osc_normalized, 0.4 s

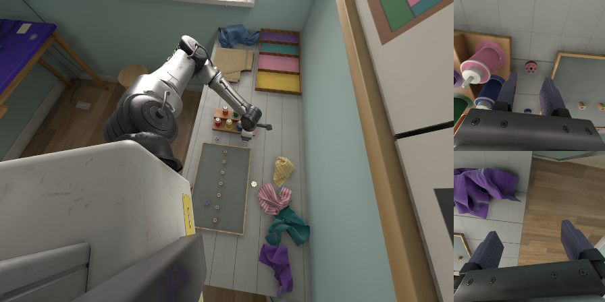R 293 -322 149, 0 0 -100, 0 -100 0, 94. L 350 407 67, 0 0 -100, -42 -91 0, 39. Head 79 69. Camera 171 55 815, 7 35 -93, 98 -20 0

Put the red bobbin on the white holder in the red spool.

[0.000, 0.000, 0.000, 0.000, 0.000, 0.000, -1.00, 0.000, -0.011, -0.104, 0.000, 0.000, 0.000, 0.17, 0.000, 0.000]
